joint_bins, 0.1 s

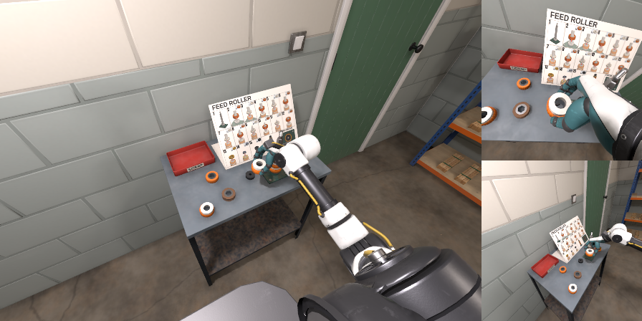R joints 7 32 102 38 -64 31, 508 -342 159, 12 40 -91, 96 -28 0, 49, tips 15 14 125, 25 78 125, 5 78 125, -10 42 56, -22 42 51. Torso joints 430. Base. Head -26 46. Camera 64 -41 753, 61 -30 -73, -45 -90 0

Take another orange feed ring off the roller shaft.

127 121 117 123 138 122 91 128 128 128 127 127 127 129 128 127 127 129 128 128 128 128 128 128 128 128 128 128
